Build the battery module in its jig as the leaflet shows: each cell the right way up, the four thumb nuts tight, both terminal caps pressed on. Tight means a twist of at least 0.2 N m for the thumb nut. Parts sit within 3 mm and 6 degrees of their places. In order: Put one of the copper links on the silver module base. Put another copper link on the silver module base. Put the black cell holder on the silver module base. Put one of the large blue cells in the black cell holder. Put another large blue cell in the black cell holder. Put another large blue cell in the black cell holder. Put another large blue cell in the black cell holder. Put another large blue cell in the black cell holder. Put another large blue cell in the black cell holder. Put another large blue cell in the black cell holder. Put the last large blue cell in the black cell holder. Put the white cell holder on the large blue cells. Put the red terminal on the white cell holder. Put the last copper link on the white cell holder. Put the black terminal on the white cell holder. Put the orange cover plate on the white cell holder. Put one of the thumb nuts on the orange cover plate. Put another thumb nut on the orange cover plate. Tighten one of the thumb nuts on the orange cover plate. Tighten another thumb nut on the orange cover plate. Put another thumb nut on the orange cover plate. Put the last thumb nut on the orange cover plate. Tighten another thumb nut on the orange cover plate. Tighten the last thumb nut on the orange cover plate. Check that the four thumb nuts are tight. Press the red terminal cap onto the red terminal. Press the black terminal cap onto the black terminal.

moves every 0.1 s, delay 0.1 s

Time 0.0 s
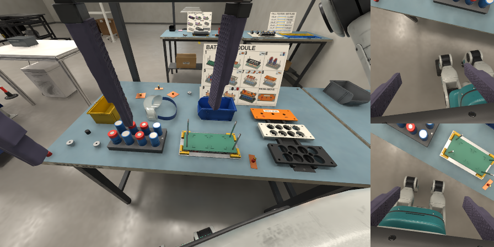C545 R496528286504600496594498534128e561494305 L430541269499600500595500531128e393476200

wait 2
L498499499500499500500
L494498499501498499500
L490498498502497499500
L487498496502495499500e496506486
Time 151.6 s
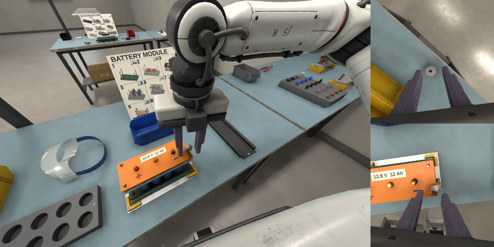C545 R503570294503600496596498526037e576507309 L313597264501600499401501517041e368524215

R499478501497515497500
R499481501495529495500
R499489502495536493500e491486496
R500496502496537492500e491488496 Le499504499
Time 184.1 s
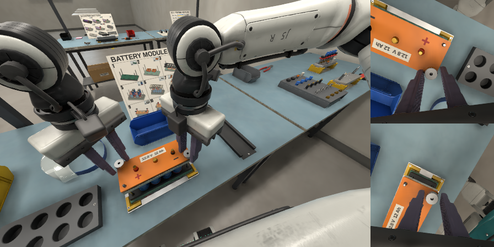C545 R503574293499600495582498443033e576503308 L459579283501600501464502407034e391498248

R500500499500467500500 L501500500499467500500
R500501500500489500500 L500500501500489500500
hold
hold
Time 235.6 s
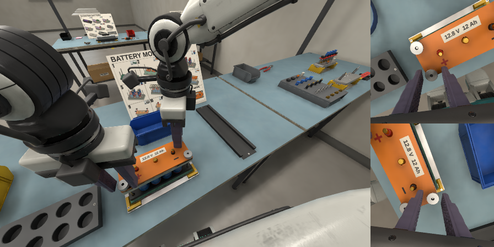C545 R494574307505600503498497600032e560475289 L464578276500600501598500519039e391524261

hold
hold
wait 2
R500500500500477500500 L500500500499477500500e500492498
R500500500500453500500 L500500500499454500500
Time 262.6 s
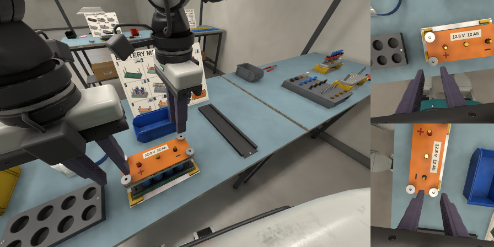C546 R494559307503600504451498587033e569478292 L463563276499600500588500548033e393510260

R499498497 L500499497 B448497558
B447497559
B452498554
R501501501 B462499543
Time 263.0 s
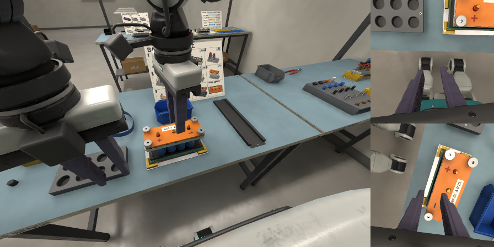C545 R494558307503600505451497587033e569479294 L463563276500600501588500548033e393510263

B477499526
B492499509
R501501503
R501501502 L500501502
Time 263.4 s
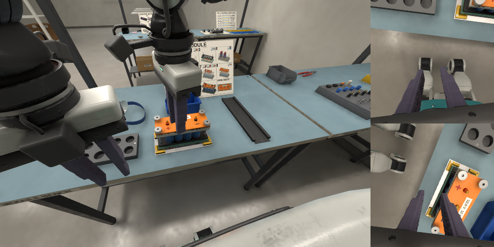C545 R494558307503600505451497587033e567479292 L463563276499600501588500548033e392510257

hold
hold
hold
R510500503 L490504500
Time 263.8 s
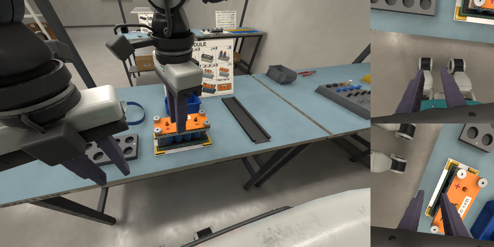C545 R494558307503600505451497587033e568479292 L463563276499600501588500548033e392510258

R521500505 L477509499
R534499509 L464512498500499500500
R544498513 L453514499
R549499515 L449515500500499500500
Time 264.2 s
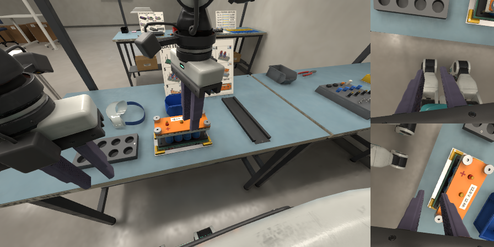C545 R503558309502600505451497587033e577480292 L454566276500600501587500549033e385515251

R550500516 L449515501500498501500e472519457
R552500516 L449514501e477515456
R554500517e543527492 L448514502500499501500e482515456
R554500517 L448515501e486513457
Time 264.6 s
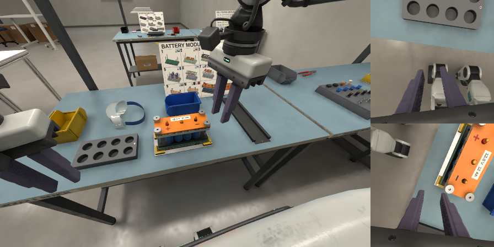C545 R528558317502600505451497587033e597487288 L428574276500600501586500550033e372524232

R551500516e535529490 L448516500500498501500
R540500511e525525493 L446517498
R527500506e515517495 L445518497500499501500
R513499503 L446516499500499501500
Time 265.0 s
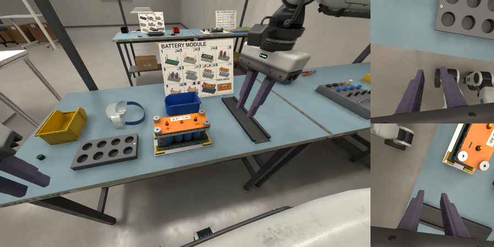C545 R548558323502600505451497587033e612500284 L405581275500600501585500552033e367530212

L448514501500498501500
L449513502
L449514502500499501500
L449514502500499501500
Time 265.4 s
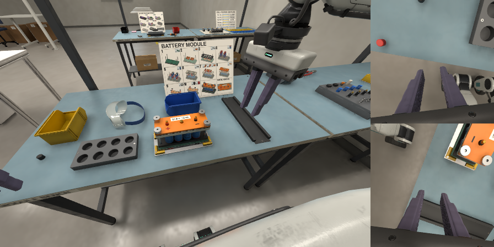C545 R550558323502600505451497587033e614501283 L382587275500600500584500554033e366533201

L448515502
L448515502501498501500
L451515500
L461513501
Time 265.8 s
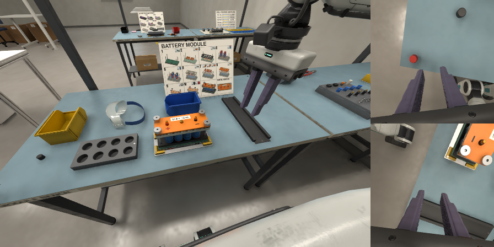C545 R550558323503600505451497587033e614501283 L362593275500600500583500555033e367534198

L472509502
L485504503500499501500
hold
hold
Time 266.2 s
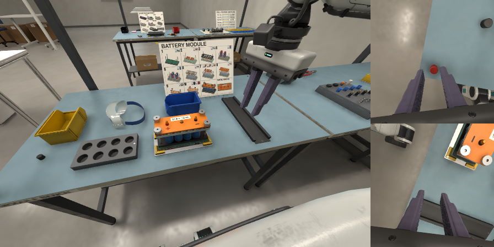C545 R550558323503600505451497587033e614501283 L349597276500600500583500556033e366535199

hold
hold
hold
L500500501
L501500502
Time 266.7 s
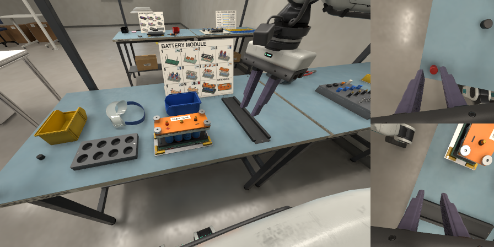C545 R550558323503600505451497587033e614501283 L349597276499600500582501557033e366535199

hold
hold
hold
L501506499
L503512498
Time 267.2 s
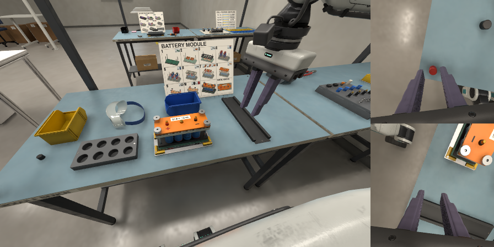C545 R550558323503600505451497587033e614501283 L349597276499600500582501557033e366535200

L503514499
L502512501
L501509501
L500506501
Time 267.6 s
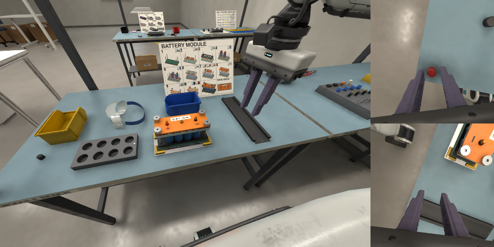C545 R550558323503600505451497587033e614501283 L350603276499600500582501557033e366535199

L500503500
hold
L500500500501500500476
hold
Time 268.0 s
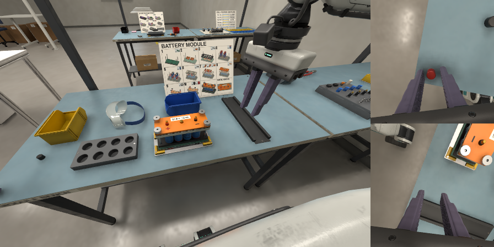C545 R550558323503600505451497587033e614501283 L350604276499600500582501557033e366536199

hold
hold
hold
hold
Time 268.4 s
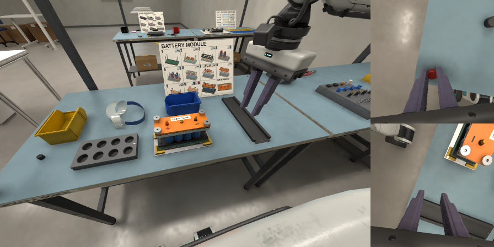C545 R550558323503600505451497587033e614501283 L350604276499600501583500556017e367536199

L500498500
L502490500
L507481503
L522478509
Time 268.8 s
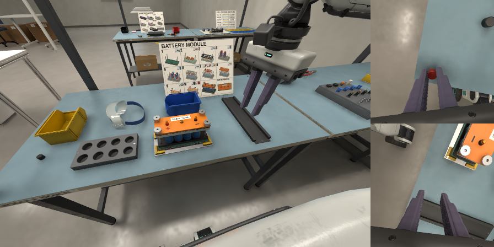C545 R550558323503600505451497587033e614501283 L350603276499600501582500557017e367535198

L538480516e499495515
L547483520e499495521
Re500499499 L550485521e500496524
L550488521e502497527
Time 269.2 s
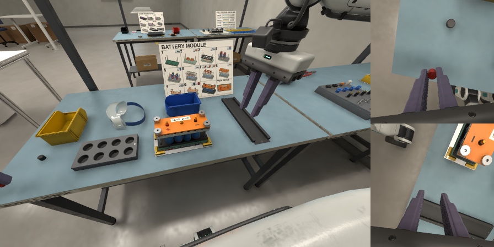C545 R550559323503600505451497587033e614502283 L368594284498600501582501557017e366535204

L549489521
L548489520
L548489518
L549488518
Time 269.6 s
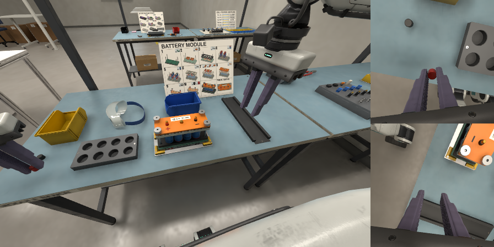C545 R550558323503600505451497587033e614501283 L389588293499600501582501557017e367533217

L549487518
L548487518
L547488518e516491538
L548488518e519489538
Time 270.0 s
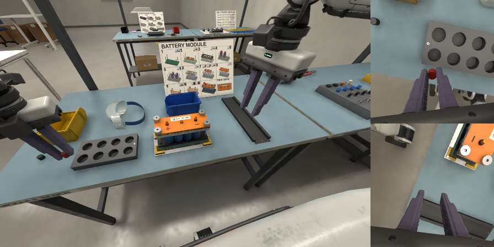C545 R550558323503600505451497587033e614501283 L411582300499600501582501557017e372531233

L549488519e522490538
L549488520e526490538
L550489520e529485536
L550490520e532480533
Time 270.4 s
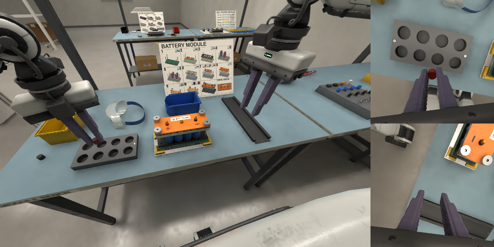C545 R550558323503600505451497587033e614501283 L430578308499600500582501557017e382526251

L549490520e535482531
L549490521
L550489521
L551490520
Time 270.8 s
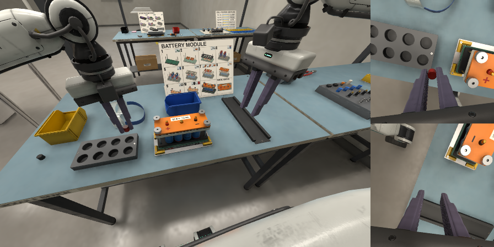C545 R550558323503600505451497587033e614501283 L455572318499600500582501557017e398518265

L551491519
L550493519
L546497518
L532505512
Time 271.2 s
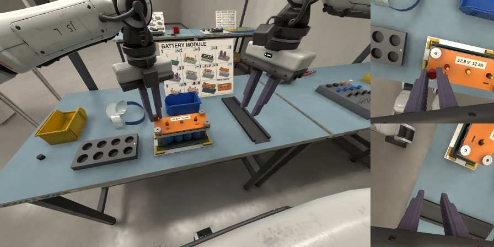C545 R550558323503600505451497587033e614501283 L477569326499600500582501557017e419515276

L517511506
L506508502
L501503501
hold
